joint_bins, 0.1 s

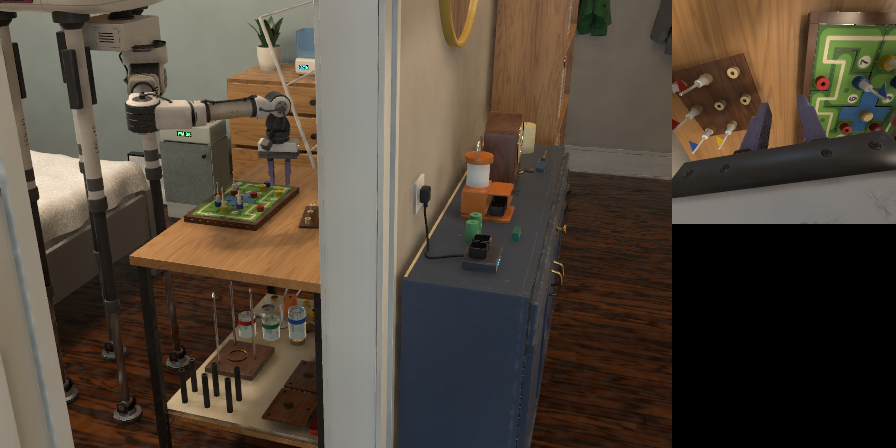R joints 65 86 -92 109 86 -90 -60, 707 -86 104, -1 0 -100, -97 -24 1, 33. Torso joints 678. Base. Camera 1566 -1974 820, -32 87 -38, 94 34 -1

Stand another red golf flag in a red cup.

120 127 129 114 127 128 122 76 128 128 128 128
